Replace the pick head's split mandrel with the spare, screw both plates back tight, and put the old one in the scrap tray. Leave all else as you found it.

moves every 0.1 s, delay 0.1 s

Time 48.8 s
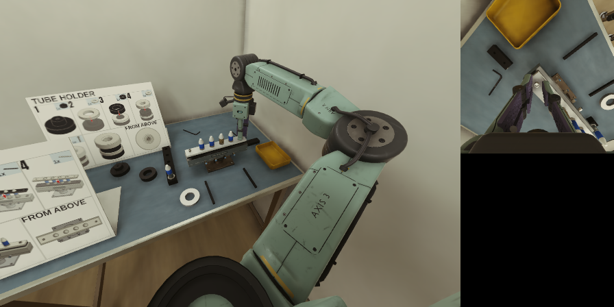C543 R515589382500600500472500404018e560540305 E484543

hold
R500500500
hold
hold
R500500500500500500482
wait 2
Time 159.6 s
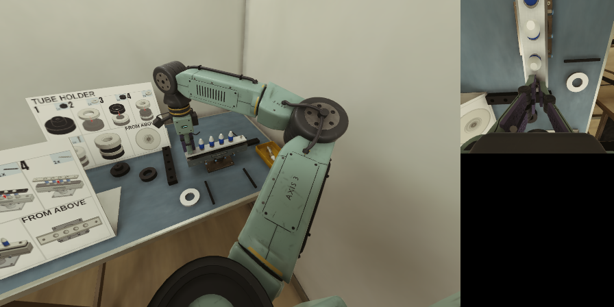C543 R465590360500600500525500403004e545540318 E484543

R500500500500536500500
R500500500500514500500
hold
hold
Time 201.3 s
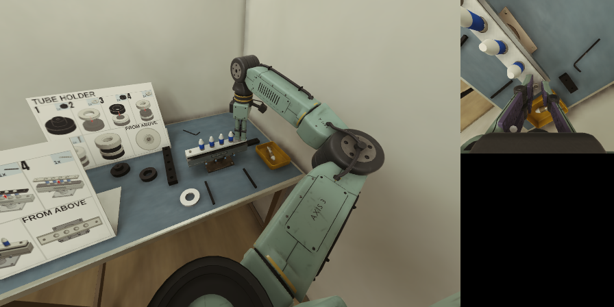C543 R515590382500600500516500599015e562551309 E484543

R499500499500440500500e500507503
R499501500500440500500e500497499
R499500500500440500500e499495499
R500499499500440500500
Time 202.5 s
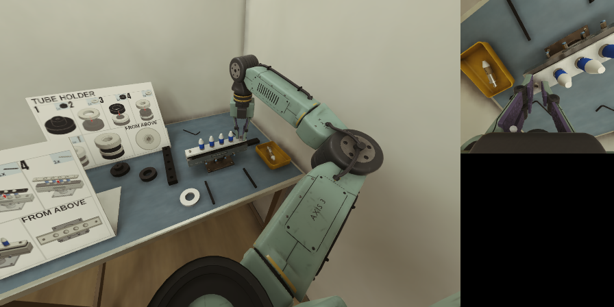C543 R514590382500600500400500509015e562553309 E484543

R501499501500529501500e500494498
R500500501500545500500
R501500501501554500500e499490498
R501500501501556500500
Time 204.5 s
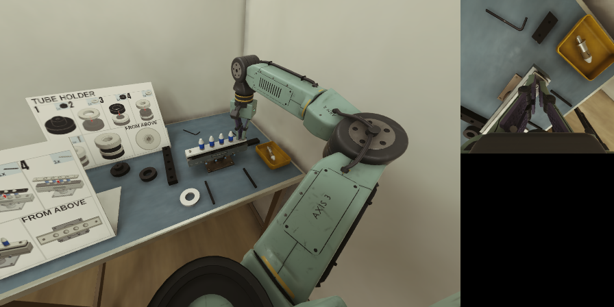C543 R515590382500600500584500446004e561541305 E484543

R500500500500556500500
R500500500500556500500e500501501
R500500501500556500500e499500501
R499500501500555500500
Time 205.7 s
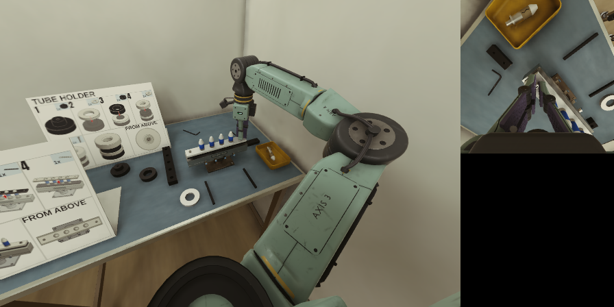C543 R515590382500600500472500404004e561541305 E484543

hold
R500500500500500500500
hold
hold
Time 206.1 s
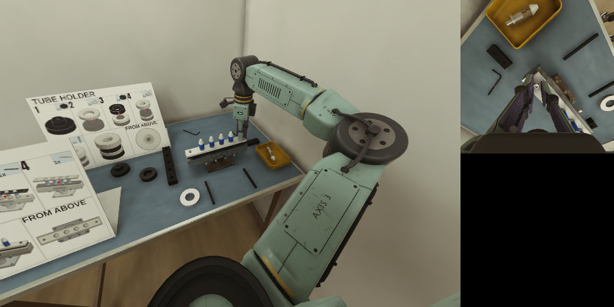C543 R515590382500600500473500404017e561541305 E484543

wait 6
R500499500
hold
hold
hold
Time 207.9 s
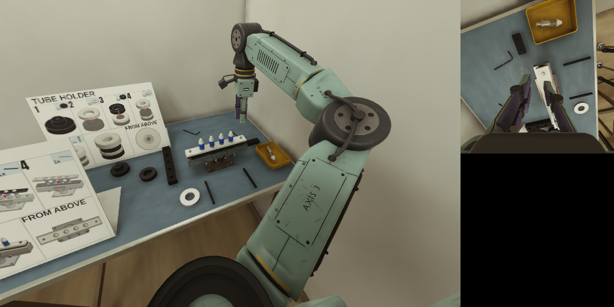C543 R515571388499600500519500402024e554536309 E484543

R498510535500446499500e474514528
R498517532500445499500e476516524
R499525528501446500500e483518519
R499531525501446500500e487520516
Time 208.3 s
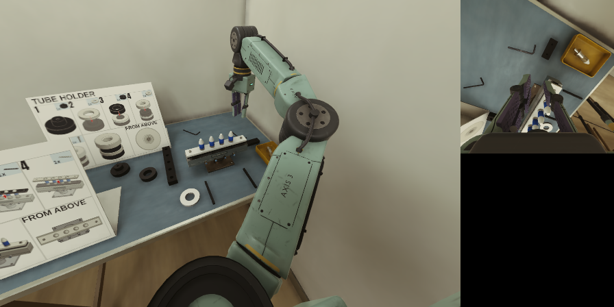C543 R514575402500600499582500443024e543542320 E484543

R500533524501446500500e488520514
R499534523501446500500e486520514
R499534522501448500500e486519513
R499534519501454499500e488518511
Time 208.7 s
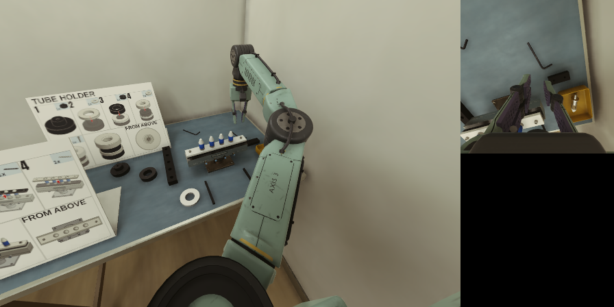C543 R513589411499600499598501517024e537550327 E484543

R500531514501467499500e493516507
R500530509501479500500e499515504
R500523505501490500500
R500514501
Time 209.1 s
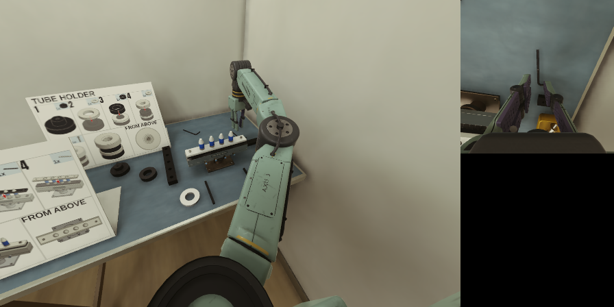C543 R513601417500600499582501557024e533557330 E484543

R500506500
R500502500500500500500
hold
hold
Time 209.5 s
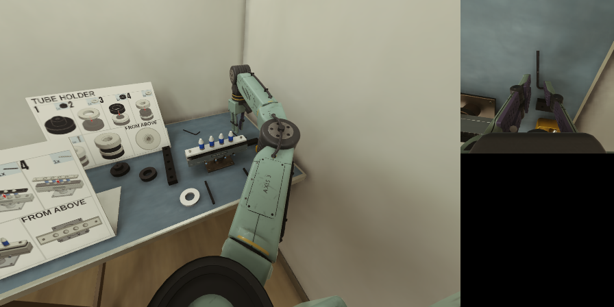C543 R513604417500600500582500557024e534559330 E484543

hold
R500504500
R500509501
R501516501
R500521502
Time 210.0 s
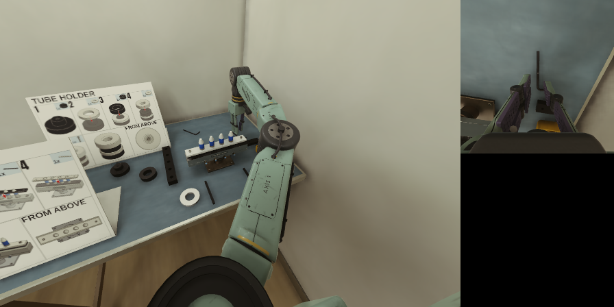C543 R513606417500600500582500557024e534560330 E484543

R500521501
R500517501
R501511500
R500508500
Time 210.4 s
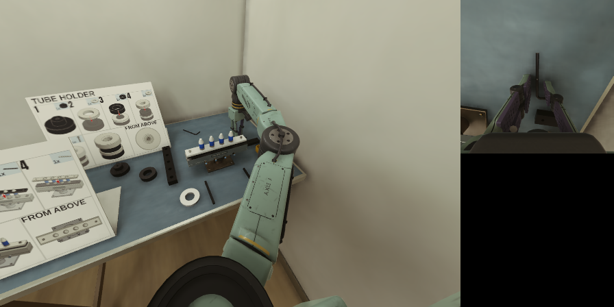C543 R513614417500600500582500557024e535564331 E484543

R500505500
hold
R500505500
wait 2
R500505500500500500490
R500505500500500500490
R500505500500500500490
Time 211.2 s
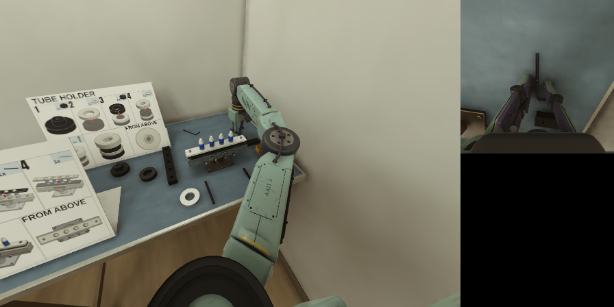C543 R513615417500600500582500557024e536565331 E484543

R501505501500500500478
R501504501
hold
hold
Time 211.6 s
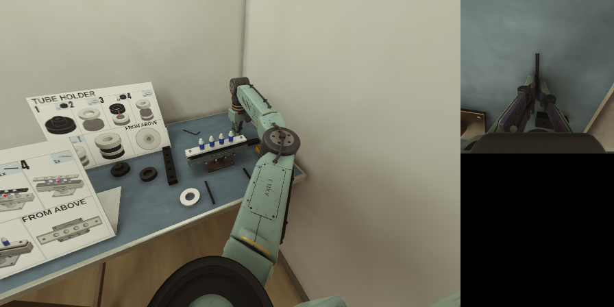C543 R513615417500600500582500558006e536565331 E484543

hold
hold
hold
hold
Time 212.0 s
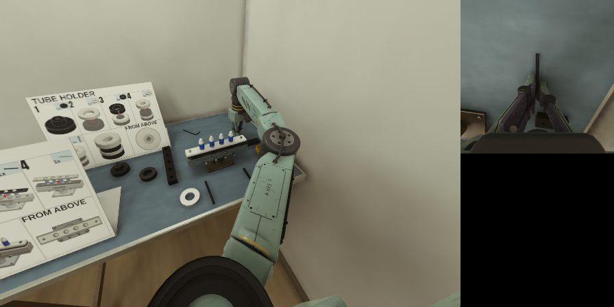C543 R513615417500600500582500558005e536565331 E484543

hold
R501495500500499500500
R500486500500498500500
R496471497500496500500e496482500
R488463493500492500500e496477498
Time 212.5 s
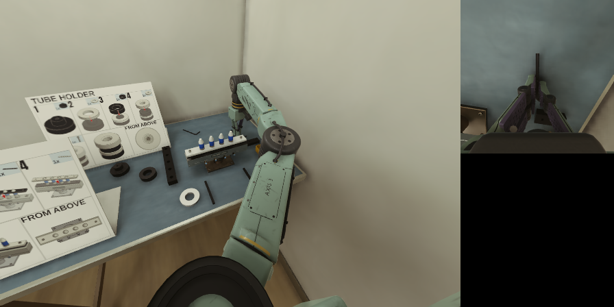C543 R513611417500600500581500559005e536564330 E484543

R474469485500487500500
R460481478500483500500
R452491472499480500500
R448495470499478500500e501497499
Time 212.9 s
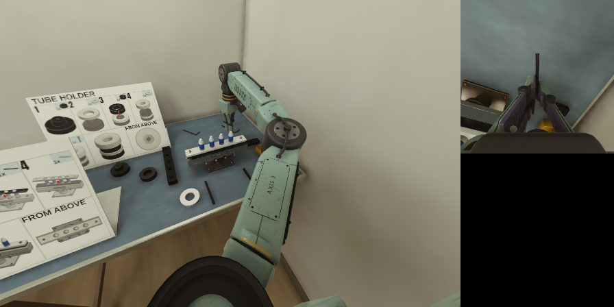C543 R500600410500600501567499574005e536557329 E484543

R447497469499478500500e498498500
R446498469499477500500e493497502
R445498468499477501500e490499504
R444497468499477501500e485498506
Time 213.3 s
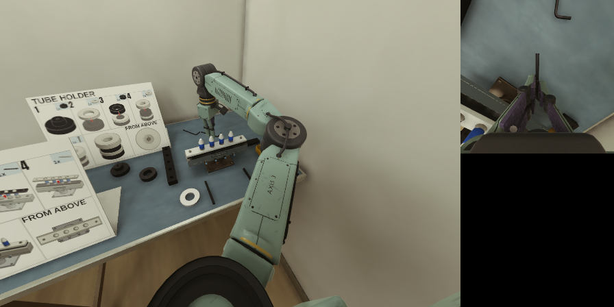C543 R478599397501600500539499592005e536556329 E484543

R447497469499478500500e482499507
R446497469500477500500e479500508
R447498468500477501500e478500508
R453498466499478501500e481500506
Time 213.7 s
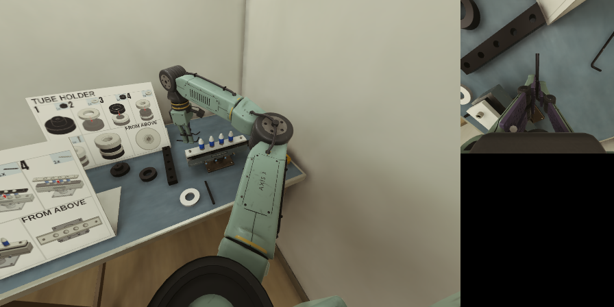C543 R456598383501600501507499600005e529555332 E484543

R469501461499478500500e494501502
R486504455500478500500e509504498
R502509452500479501500e522506494
R511512454499482501500
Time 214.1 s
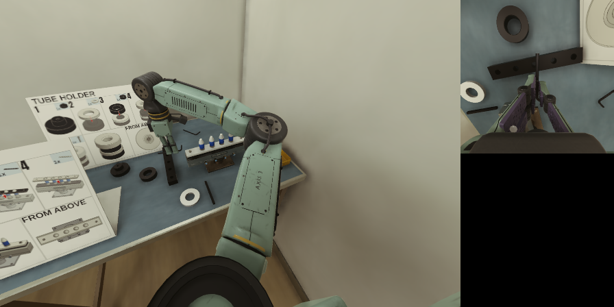C543 R445599366500600501475499597005e526556333 E484543

R511517466498487500500
R507520480498492499500
R503519492
R502515498
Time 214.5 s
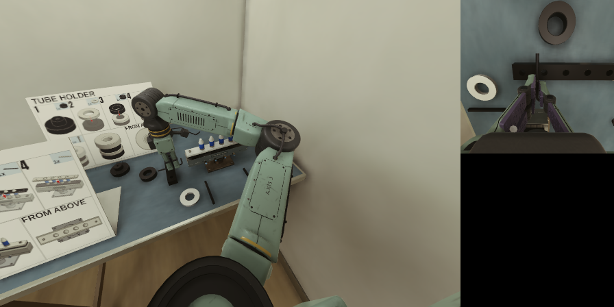C543 R448606354500600500459500591005e534560331 E484543

R501510500
R500505501
R500502501
hold
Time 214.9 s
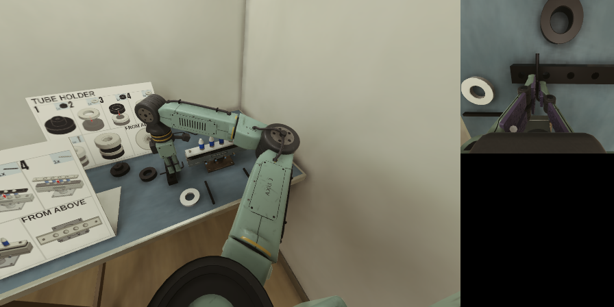C543 R448609354500600500459501591005e534563331 E484543

hold
hold
R500500500500500500510
R500500500500500500509
hold
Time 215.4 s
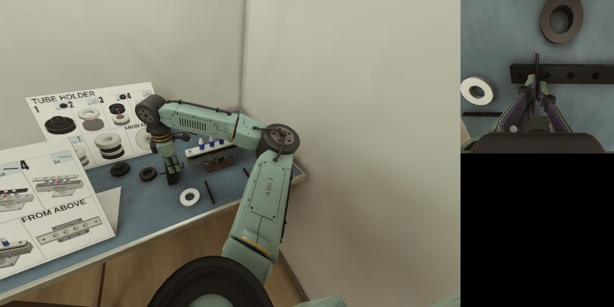C543 R449609354500600500459501591007e534563331 E484543

hold
hold
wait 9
R500496500501500501500
R501493500503500501500
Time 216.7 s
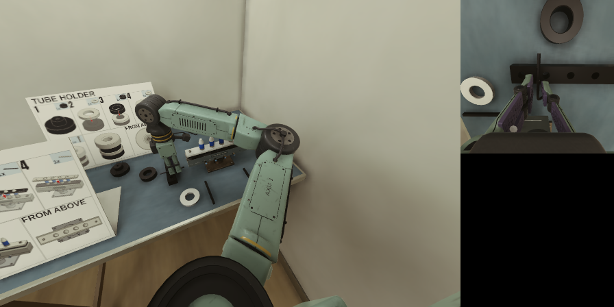C543 R449609354500600500459500591015e534563331 E484543

R505492499510500504500e518494491
R510494499519501508500e532496483
R515497499527501512500e546502474
R516499499530501513500
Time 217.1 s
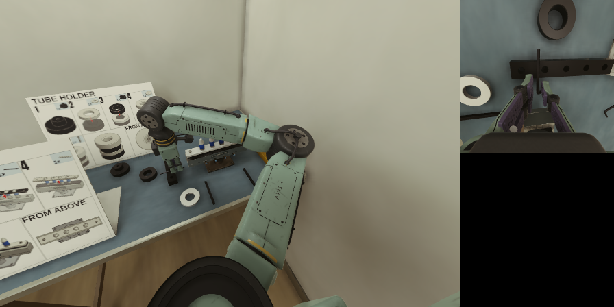C543 R451607354493598519461480590015e541561327 E484543

R514499498527500512500
R509500499521500510500
R504505502512500506500
R499510506504500502500
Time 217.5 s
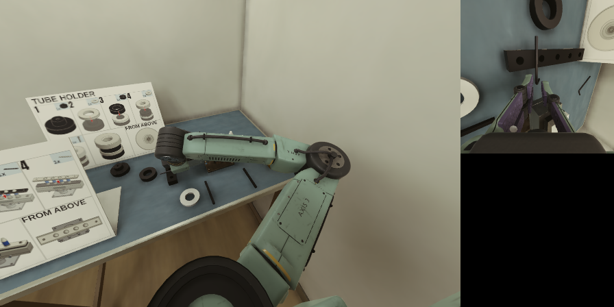C543 R456607353478583552468444576015e558566316 E484543

R496512508
R497512507
R498509505
R498506503
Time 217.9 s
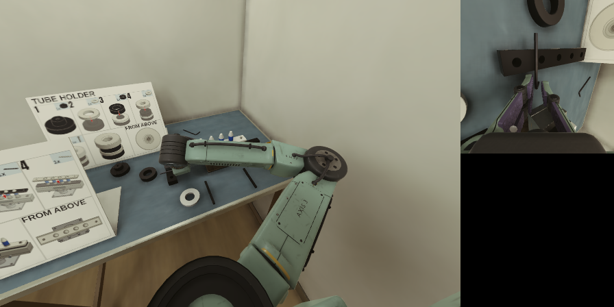C543 R455611356477582553468443575015e559570316 E484543

hold
hold
hold
R501500500500500500485
hold
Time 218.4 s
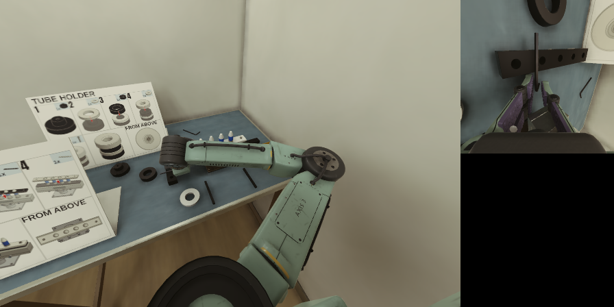C543 R455612357477582553468443575015e558571317 E484543

R500500500
hold
hold
hold
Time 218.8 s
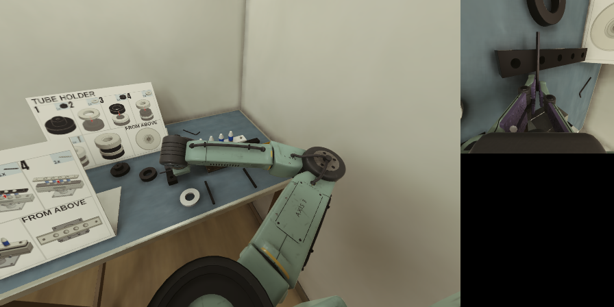C543 R455612357477582553468442575004e558571317 E484543

hold
hold
hold
hold
R501495496499500499500
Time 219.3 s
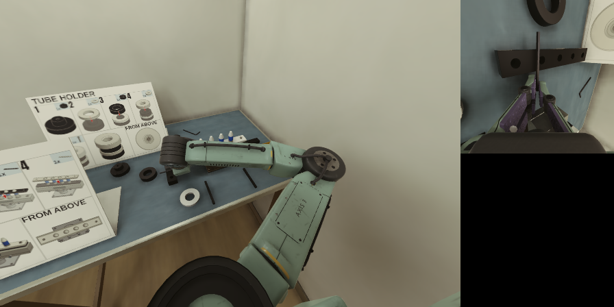C543 R455612357477582553468442575004e558571317 E484543

R502488491497499498500e500487499
R503476486493498496500e497477500
R505468483488496493500
R504463486482494489500
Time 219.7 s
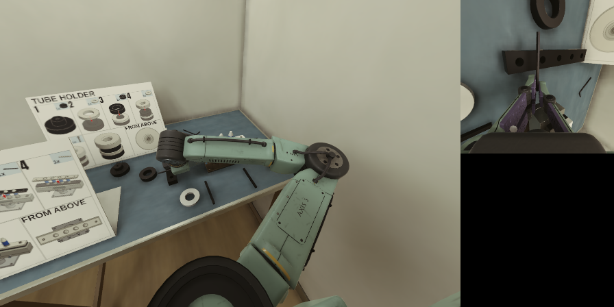C543 R456607353479585549465447577004e558566316 E484543

R502462491477492486500
R500461495475491486500
R501459498475491488500
R506460505481493491500e473474508
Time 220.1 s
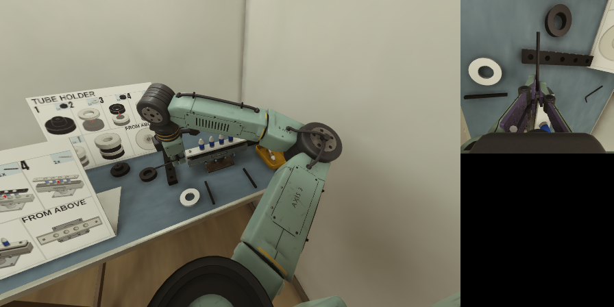C543 R457592349491598520450478584004e549554321 E484543

R511466514488496494500e484468497
R515477521494498497500e494476494
R516490524e501492496
R512500518
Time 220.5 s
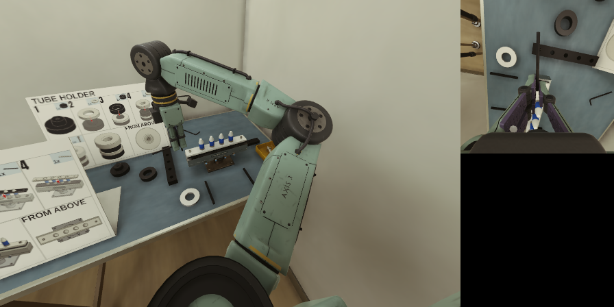C543 R461578354500600500443500582004e541543322 E484543

R507504510
hold
hold
hold
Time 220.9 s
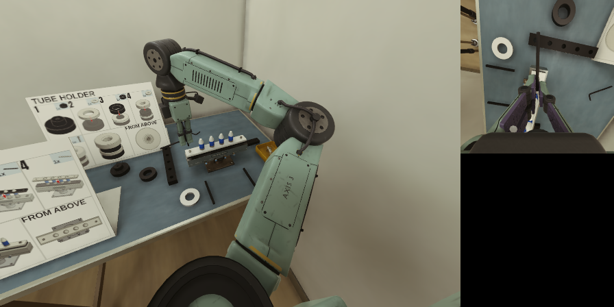C543 R464578359500600500443500582004e542544322 E484543

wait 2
R500502500
R500505500
R499509500
R499512500500499500500
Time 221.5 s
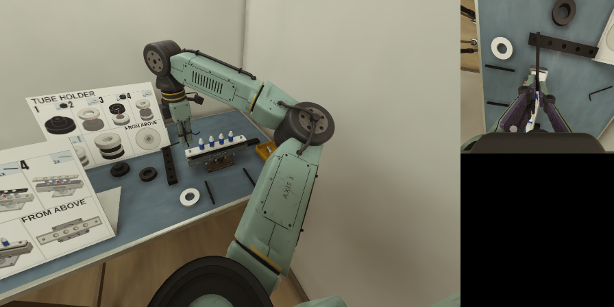C543 R464579359500600500443500582004e542544322 E484543

R499512500500497500500
R500511500500495500500
R500508500500493500500
R500505500500492500500
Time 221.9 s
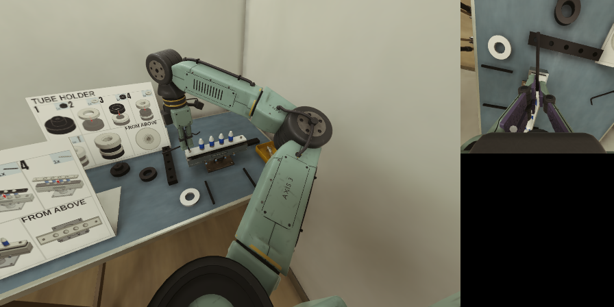C543 R464584359500600500440500580004e543547323 E484543

R500505500500493500500
R500505500500495500500
hold
hold
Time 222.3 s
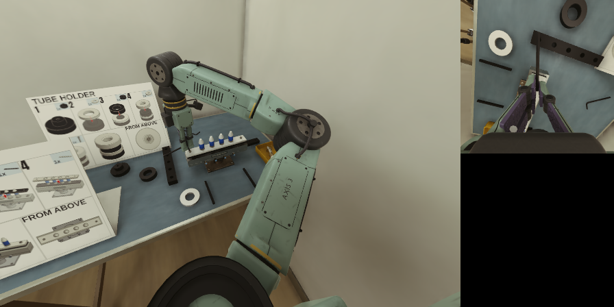C543 R464584359500600501433499574004e543549323 E484543

R500505501499508500500e501497498
R499505501499516500500e501495498
R499505501499520500500e501495498
R499505502499521500500e501496498
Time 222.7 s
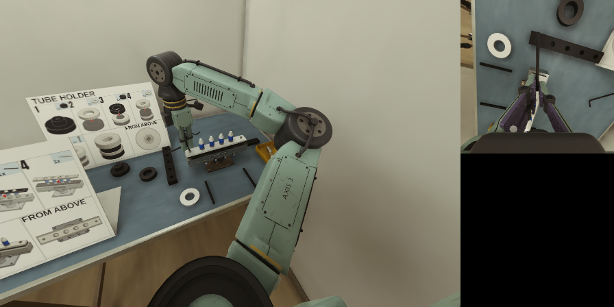C543 R464584359500600501440500580004e543547323 E484543

R500505502500521500500e500496498
R500506502500520500500e501497498
R500505502500520500500e502496497
R500505502499521500500e501495497
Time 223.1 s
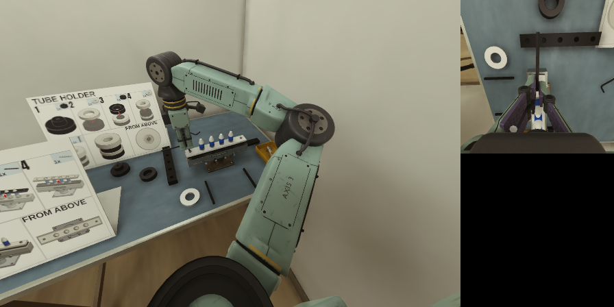C543 R464584360500600501466500594004e543545322 E484543

R500506502500521500500e501495497
R500505502500520500500e501496498
R500505502500520500500e501496498
R500505502500520500500e501495497
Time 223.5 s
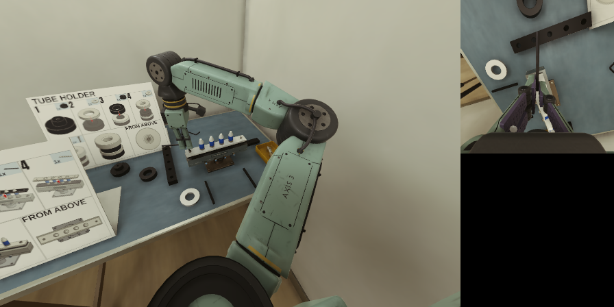C543 R463584360500600500494500600004e542542321 E484543

R500505502500521500500e501495497
R501505502500521501500e501496497
R501505503500521501500e501495497
R501506503500521500500e500495497
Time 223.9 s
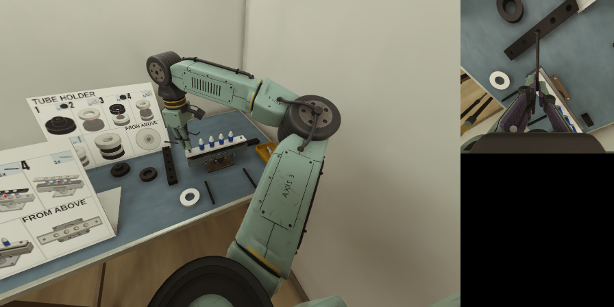C543 R463584360500600500523500597004e542540320 E484543

R501506502500521500500e500499500
R501506502500520500500e501509504
R501506502500520500500e501509504
R501506502499521500500e501503501
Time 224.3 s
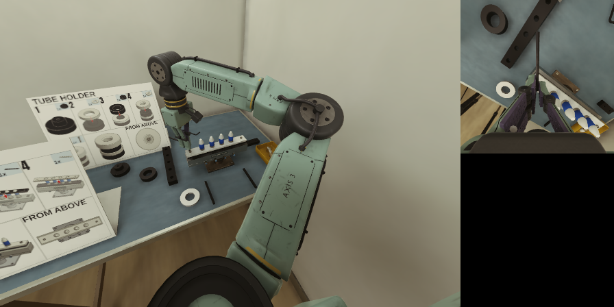C543 R464584361500600501549500587004e542539319 E484543

R502506502500521500500e501497498
R502506502500521500500e501495497
R502506502500521500500e501500499
R502506502500521500500e502509503
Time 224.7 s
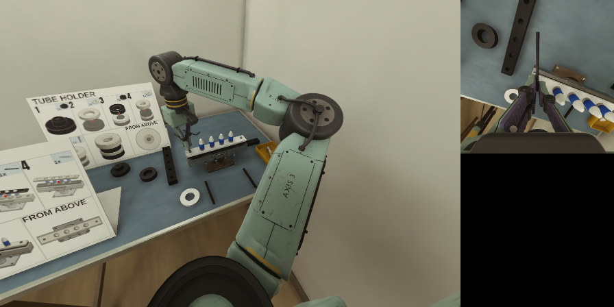C543 R464584362500600500572500569004e542538319 E484543

R502506502500521500500e502509503
R502505502500520500500
R502505501500520499500
R502506501500520499500
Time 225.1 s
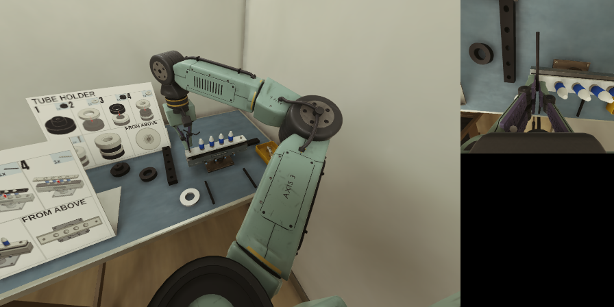C543 R464584362499600500589501545004e543540319 E484543

R502505501500521500500
R502505501500521500500e502508503
R502505501500520500500
R501504501500520500500
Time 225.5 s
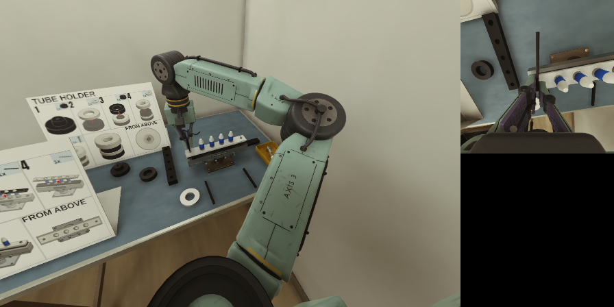C543 R465584362500600500598500518004e543539319 E484543

R501505501500521500500
R502505501500521500500
R502505501500520500500
R502505501500520500500e502507502
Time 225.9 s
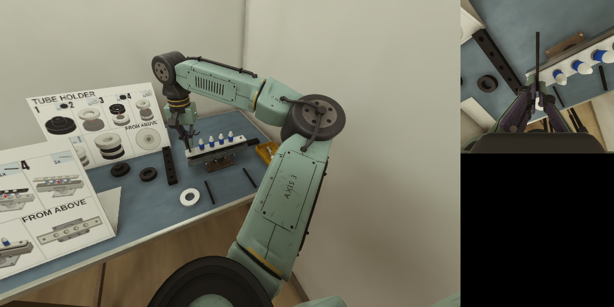C543 R466585362500600500599500489004e543539319 E484543

R502504501500521499500e501508503
R502504501500521499500e500502501
R502504500500521500500e502496497
R502502500501521500500
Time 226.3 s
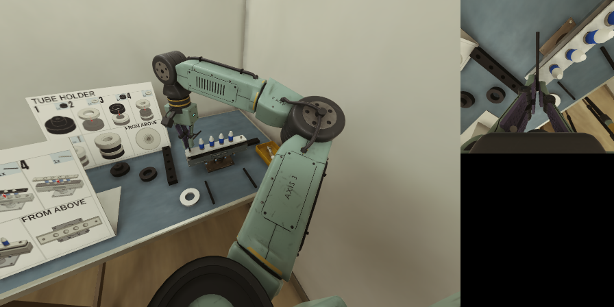C543 R466585362500600499592500462004e544540319 E484543

R502502500500520500500
R502502500500519499500e501507503
R502502500500513499500
R501502501500506500500
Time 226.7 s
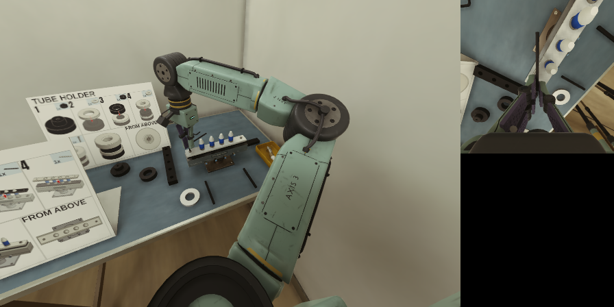C543 R467585361500600500578500438004e544539318 E484543

hold
R501502501
R501502501500500500500
R501502501500496500500
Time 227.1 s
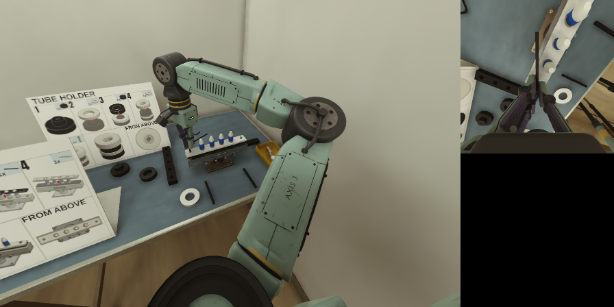C543 R466585361500600500576500434004e544540319 E484543

R501502501500490500500
R501502502500487500500
R500502502500487500500
R500502501500492500500
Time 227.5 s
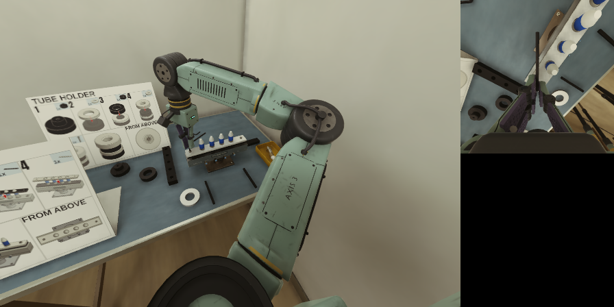C543 R466585362500600500584500446004e544542319 E484543

hold
R501502501
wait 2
R501501501
R501499501500499499500
R500497501500493499500
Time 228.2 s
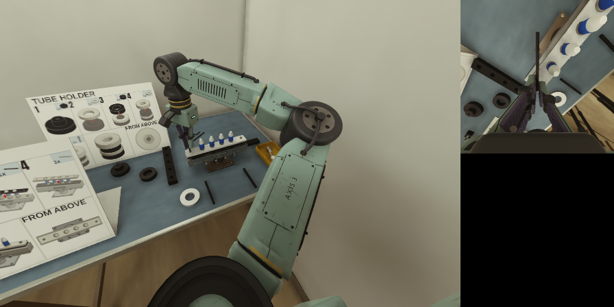C543 R466585362499600500586500450004e544543320 E484543

R500494500500485500500
R499494500501471500500
R499494499501459500500e498509505
R499494498500451500500e497510506
